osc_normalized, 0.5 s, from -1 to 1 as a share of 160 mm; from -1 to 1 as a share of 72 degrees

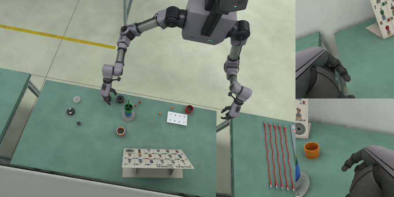R 489 -531 127, 11 35 -93, 93 -37 -3, 48, tips 15 3 124, 24 90 126, 5 43 74, -11 40 66, -27 38 59. L 470 279 160, -1 -30 -95, -99 -10 4, 14, tips 15 -26 125, 22 -67 126, 5 -43 74, -11 -40 66, -27 -37 59. Base. Camera 1042 -317 1452, -42 3 -91, -15 98 10

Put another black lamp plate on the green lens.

[-0.237, -0.226, -0.155, 0.005, -0.001, -0.278, -0.01, 0.000, 0.000, 0.000, 0.000, 0.000, 0.000, 0.000, 0.000, 0.000, 0.000, 0.000, 0.000, 0.000, 0.000, 0.000, 0.000, 0.000, 0.000, 0.000, 0.000, 0.000, 0.71, 0.000, 0.000, 0.000, 0.000, 0.000, 0.000, 0.000, 0.000, 0.000, 0.000, 0.000, 0.000, 0.000, 0.000, 0.000, 0.000, 0.000, 0.000]
